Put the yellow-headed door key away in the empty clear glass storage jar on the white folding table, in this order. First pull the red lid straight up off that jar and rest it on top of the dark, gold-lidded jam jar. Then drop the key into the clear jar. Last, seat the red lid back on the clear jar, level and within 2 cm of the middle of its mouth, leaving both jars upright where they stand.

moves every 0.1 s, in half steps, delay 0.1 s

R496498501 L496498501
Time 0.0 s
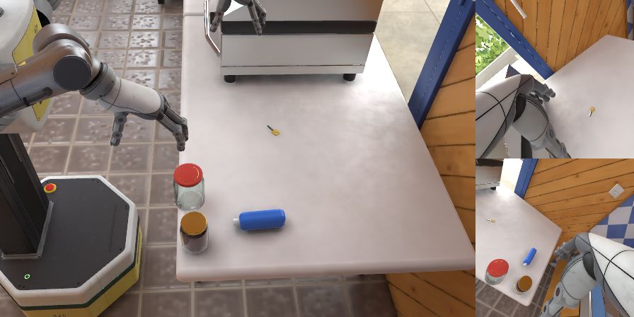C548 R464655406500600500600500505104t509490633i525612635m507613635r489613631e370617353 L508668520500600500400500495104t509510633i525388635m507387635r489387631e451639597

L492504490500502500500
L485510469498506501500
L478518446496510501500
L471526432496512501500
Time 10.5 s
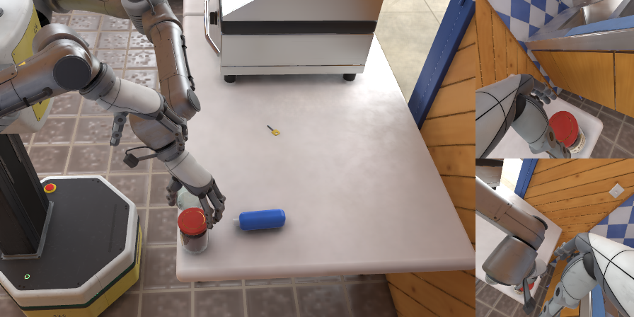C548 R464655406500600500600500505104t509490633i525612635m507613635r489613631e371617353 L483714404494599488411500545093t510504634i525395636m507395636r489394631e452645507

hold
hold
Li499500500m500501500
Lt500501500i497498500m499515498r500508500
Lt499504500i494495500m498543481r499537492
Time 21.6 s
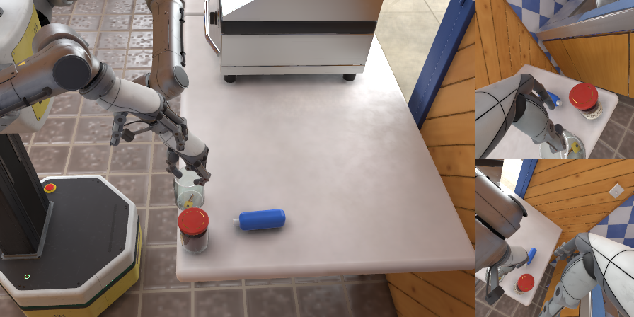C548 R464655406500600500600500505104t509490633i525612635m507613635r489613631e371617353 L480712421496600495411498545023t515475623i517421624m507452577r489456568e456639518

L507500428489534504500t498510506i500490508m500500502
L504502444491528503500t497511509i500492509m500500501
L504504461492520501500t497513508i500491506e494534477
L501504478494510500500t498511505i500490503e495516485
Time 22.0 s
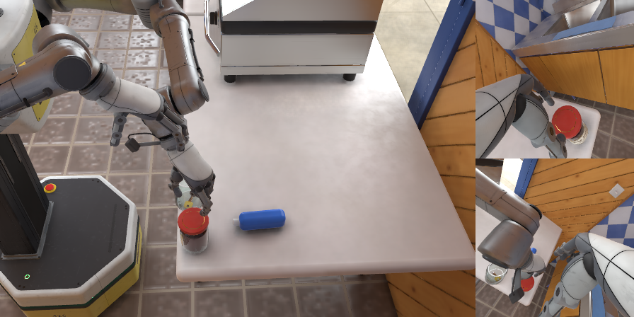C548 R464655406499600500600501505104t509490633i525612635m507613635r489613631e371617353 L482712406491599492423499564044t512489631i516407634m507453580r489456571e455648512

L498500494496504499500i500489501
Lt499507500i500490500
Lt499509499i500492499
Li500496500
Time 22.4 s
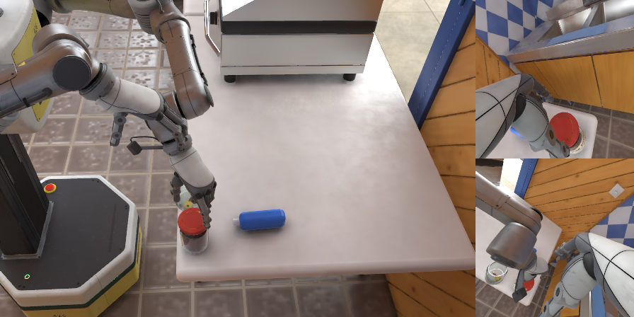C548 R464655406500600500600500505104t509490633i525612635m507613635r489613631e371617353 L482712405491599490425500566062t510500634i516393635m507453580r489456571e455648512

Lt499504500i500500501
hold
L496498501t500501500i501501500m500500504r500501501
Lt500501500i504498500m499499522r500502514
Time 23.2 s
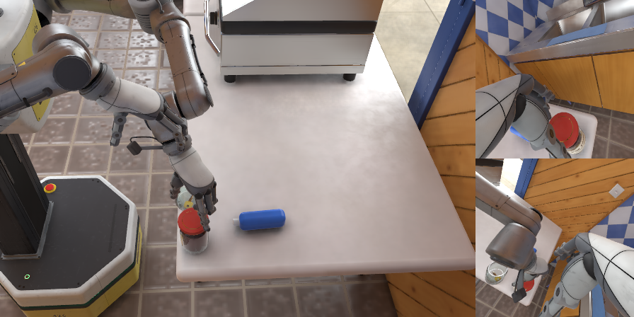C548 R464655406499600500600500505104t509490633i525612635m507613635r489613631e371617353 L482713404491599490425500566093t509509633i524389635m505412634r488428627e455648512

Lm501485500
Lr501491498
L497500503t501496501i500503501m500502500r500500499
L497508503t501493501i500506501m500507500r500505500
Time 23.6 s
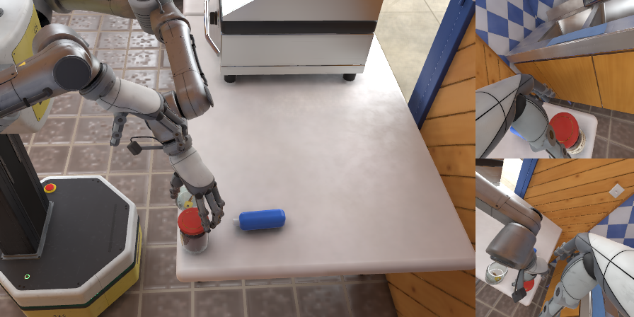C548 R464655406499600500600501505104t509490633i525612635m507613635r489613631e371617353 L482713404491599490425500566104t509510633i525388635m507387636r489388631e455648512

L499520503i500505500m500510499r500505500
L498532501t501496500i500503500m500504500r500505500
L498538501t501497500i500503500m500503500r500504500
L496534501t499500500i500501500r500504500
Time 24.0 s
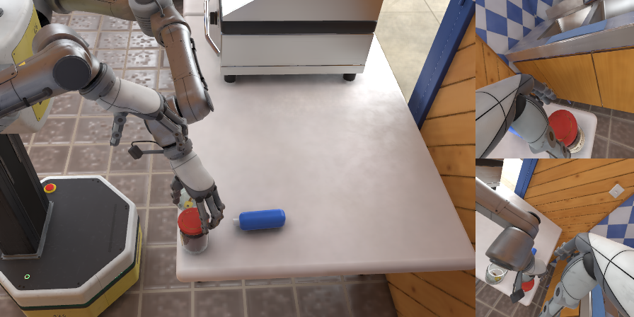C548 R464655406500600500600500505104t509490633i525612635m507613635r489613631e371617353 L483719404491599490425500566090t510501634i525395636m506396635r489396631e456652511

L497524503t500496501i500503500m500503500r500502500
L497516503t500499500i500501500m500501500
L497510503t499500500i500499500
Lt500497500i500501500m500501500
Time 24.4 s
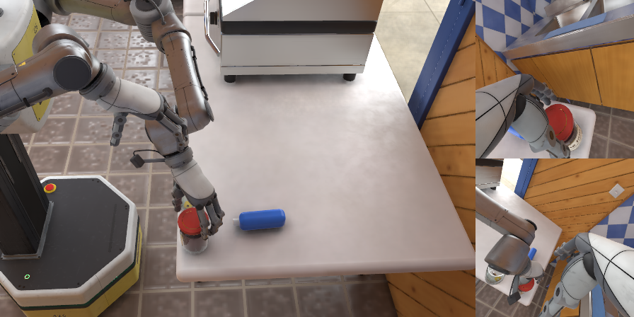C548 R464655406500600500600500505104t509490633i525612635m507613635r489613631e371617353 L482723405491599490425500566086t510499635i525397636m506399635r489397631e456654511

L498498501t500500499m500499500
Lt499500500i500501500m500501500r500503500
Lt500496500i500502500m500503500r500506500
Lt500498500i500501500r500502500
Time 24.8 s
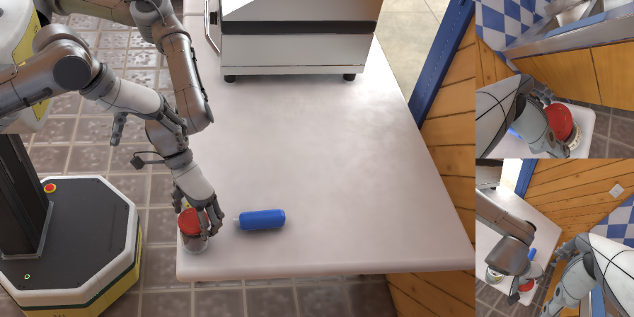C548 R464655406500600500600500505104t509490633i525612635m507613635r489613631e371617353 L483724404491599490425500566085t510499634i525398636m506399635r489399631e456654511

Li500503500m500505500r500503500
Lt500498500i500503500m500505500r500505500
Li500503500m500505500
Li500503500m500505500r500505500
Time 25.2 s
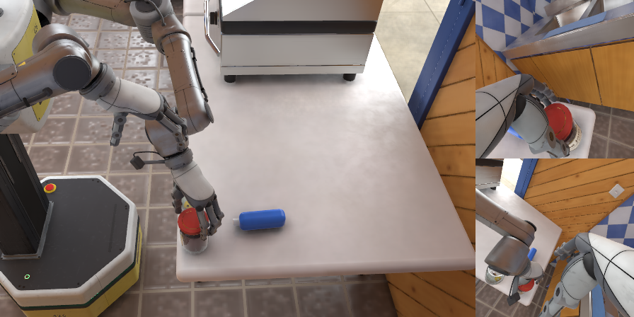C548 R464655406499600500600500505104t509490633i525612635m507613635r489613631e371617353 L483724404491599490425500566076t511495634i524402636m506406635r489406631e456654511

Lt500498500i500503500m500505500r500505500
Lt500501500i500503500m500501500r500505500
Lt500502500i500503500m500499500r500505500
Li500503500r500505500
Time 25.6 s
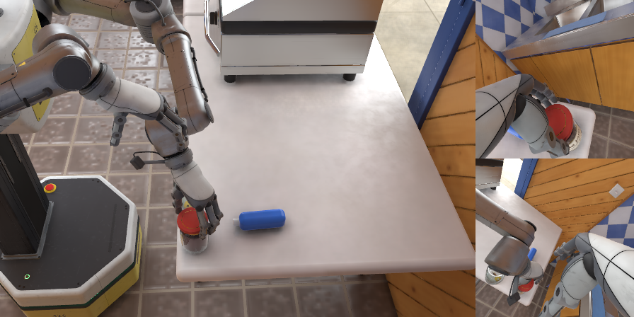C548 R464655406499600500600500505104t509490633i525612635m507613635r489613631e371617353 L483724404491599490425500566073t511496634i524405636m506408636r489411631e456654511

Lt500502500i500503500r500505500
Lt500502500i500503500r500505500
Li500504500r500499500
Lt500502500
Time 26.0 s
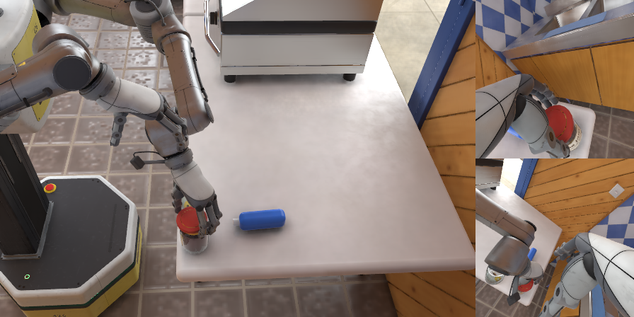C548 R464655406499600500600500505104t509490633i525612635m507613635r489613631e371617353 L483724404491599490425500566075t510499634i524409636m506407636r489416632e456654511

Li500504500
Li500504500
Lt500502500i500505500
Li500505500
Li501506500
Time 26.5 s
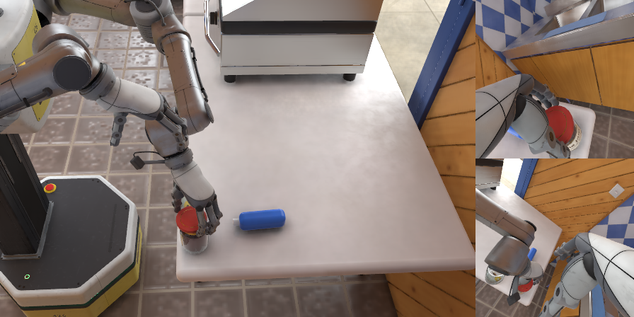C548 R464655406499600500600501505104t509490633i525612635m507613635r489613631e371617353 L483724404491599490425500566074t510502634i524416636m506407636r489414631e456654511

Lt500501500i500506500
Li500501500m500501500
Lt500494501i500502499m500502500r500501500
Lt500491501i500503499
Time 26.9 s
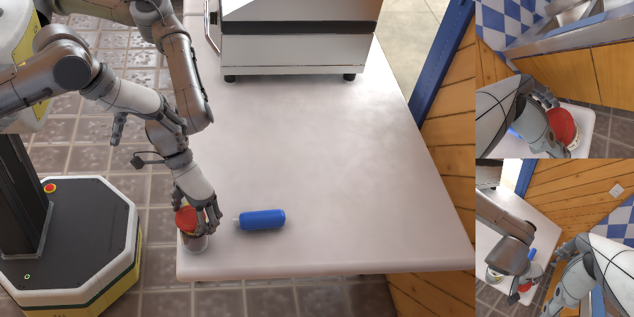C548 R464655406499600500600500505104t509490633i525612635m507613635r489613631e371617353 L483724404491599490425500566074t510504634i525419636m506408636r489414631e456654511

Lt500492501m500502499
Lt500494500i499505499r500501500
Lt500495500m500501500
Lt500495500i499506499r500501500
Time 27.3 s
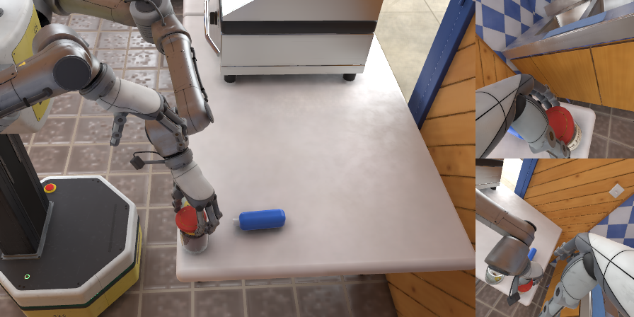C548 R464655406499600500600500505104t509490633i525612635m507613635r489613631e371617353 L483724404491599490425500566070t510501634i525419635m506410635r489415631e456654511

Lt500494500m500501500r500501500
Lt500493501i500506500
hold
Lt500493501i499507499m500502500r500501500
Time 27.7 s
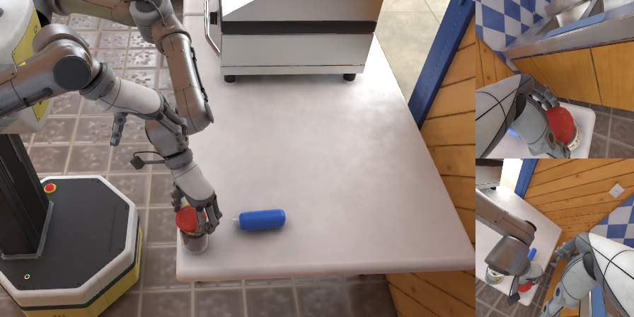C548 R464655406499600500600500505104t509490633i525612635m507613635r489613631e371617353 L483724404491599490425500566070t510501634i525419636m506411635r489416632e456654511

L499496503
L499492503
L496486501
L496480501
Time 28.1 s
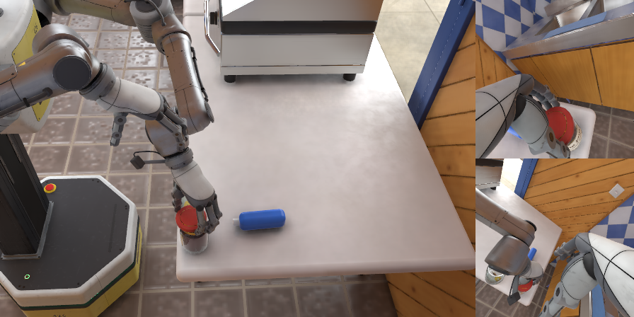C548 R464655406499600500600501505104t509490633i525612635m507613635r489613631e371617353 L483723404491599490425500566069t510501634i525419636m506413635r489417632e456654511

L499472503t500493501r500501500
L499468503
L497466503
L497466503
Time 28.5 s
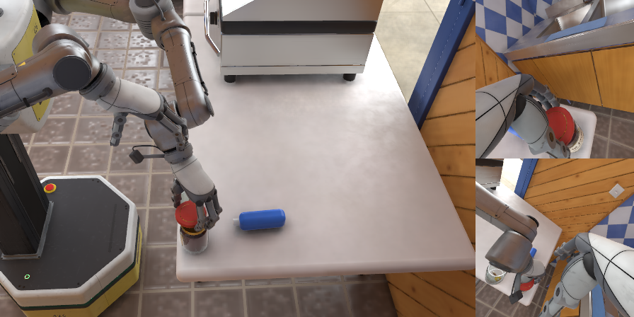C548 R464655406499600500600500505104t509490633i525612635m507613635r489613631e371617353 L483717404491599490425500566069t510501634i525419636m506413635r489417632e455650512

L499476503t500492500i500507499r500501500e496486495
hold
hold
hold
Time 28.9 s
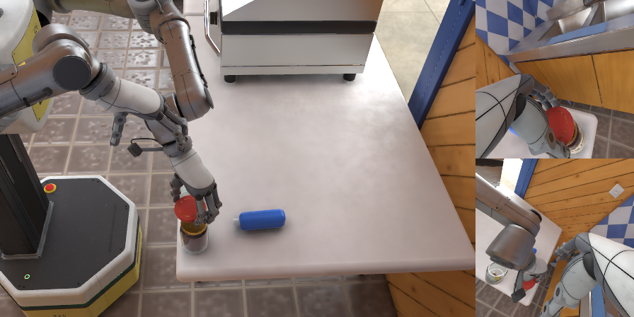C548 R464655406499600500600501505104t509490633i525612635m507613635r489613631e371618353 L483714404491599490425500566069t510501634i525419636m506413635r489418632e455648512

L495498523
L494496544
L492496564
L490496577
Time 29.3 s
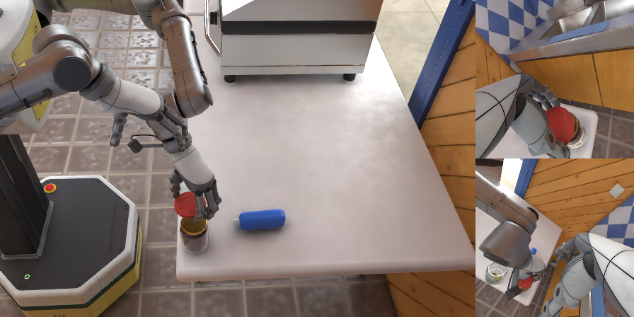C548 R464655406500600500600500505104t509490633i525612635m507613635r489613631e371618353 L482714410492599489425501566069t510501633i525419636m506413635r489418632e458645520

L487498587
L486500591
L488506582
L489514567
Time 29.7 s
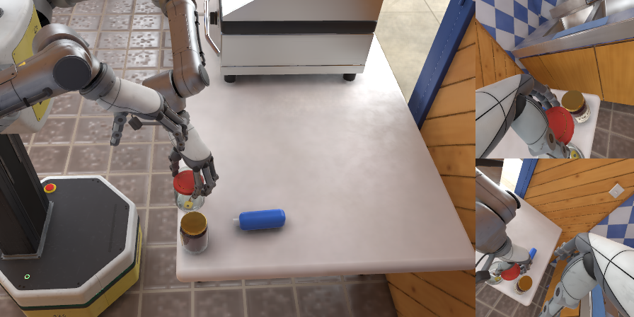C548 R464655406500600500600500505104t509490633i525612635m507613635r489613631e371618353 L480714428492599489425501566069t510501633i525419636m506413635r489418632e461639536

L493526542
L497530522
L497524509
L497514503
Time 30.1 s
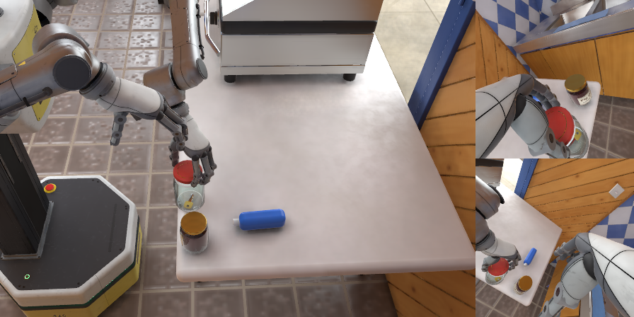C548 R464655406499600500600501505104t509490633i525612635m507613635r489613631e371618353 L479720436491599489425501566069t510501633i525419636m506413635r489418632e462641541

hold
hold
L497498503
hold
Lt501494501i499505499r500501500
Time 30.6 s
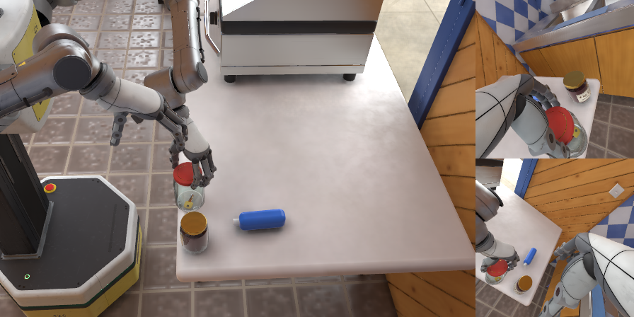C548 R464655406499600500600501505104t509490633i525612635m507613635r489613631e371618353 L479721436491599490425500566069t510501634i525419636m506413635r489418632e463642541

Lt500498500i500502500
L498496501t500501500i500499500r500499500
Lm500499500
Lt500501500i500499500m500498500r500498500
L497488503t500501500i500499500m500498500r500498500
L497474503t500503500i500497500m500496500r500496500
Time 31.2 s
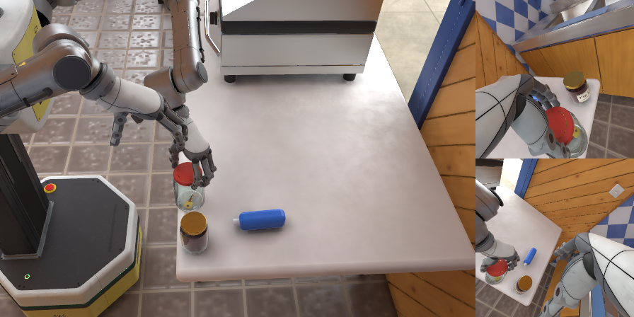C548 R464655406499600500600501505104t509490633i525612635m507613635r489613631e371618353 L479720436491599490425500566072t510502633i526418636m506411635r489417632e462641541

L499458503t499505500i500492500m500491500r500492500
L497444503t499507500i500486500m500486501r500486500
L489428512i499484499m500488500r500484500
L482418521i499486500r500487500
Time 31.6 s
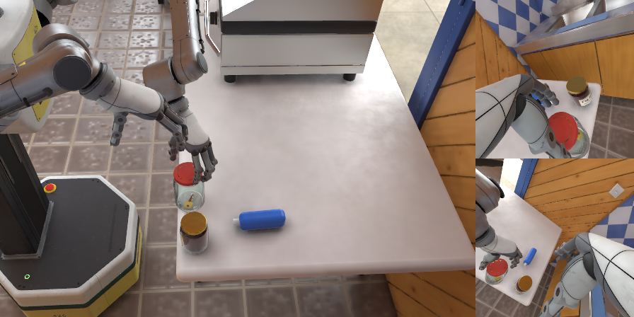C548 R464655406499600500600501505104t509490633i525612635m507613635r489613631e371618353 L478711437491599490425500566092t509510633i526406636m506399636r489404632e461635544

L472424530t500499501
L466438537t500498501i500497500
L467456534t500497501
L475470527
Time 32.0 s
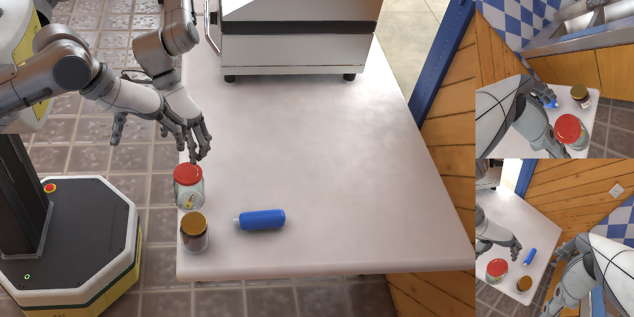C548 R464655406500600500600500505104t509490633i525612635m507613635r489613631e371618353 L473696443492599489425501566098t509509633i525395636m506395635r489395632e459626551

L484482516t500497500
Lt500497500
hold
Lt500498500
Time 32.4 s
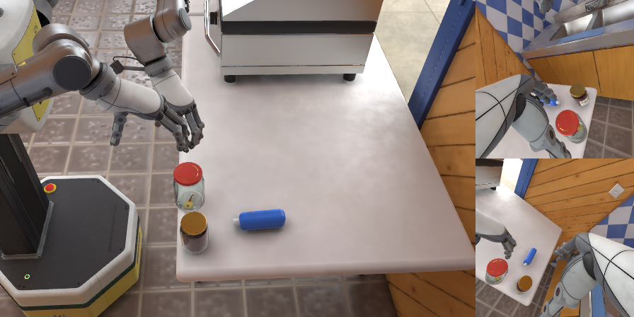C548 R464655406499600500600501505104t509490633i525612635m507613635r489613631e371618353 L470693445492599490425501566094t510505634i525395635m506395635r489395632e458624553

hold
hold
hold
hold
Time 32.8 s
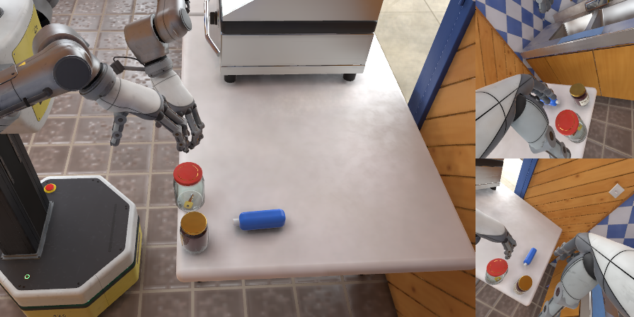C548 R464655406499600500600500505104t509490633i525612635m507613635r489613631e371618353 L470693445491599490425500566092t510503634i525395635m506395635r489395632e458624553

hold
hold
hold
hold
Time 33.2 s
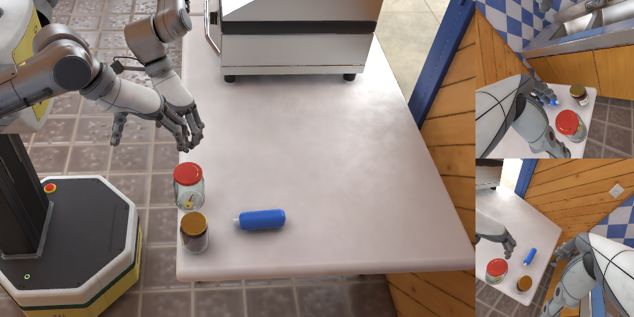C548 R464655406499600500600501505104t509490633i525612635m507613635r489613631e371618353 L470693445491599490425500566092t510503634i525395635m506395635r489395632e458624553

done
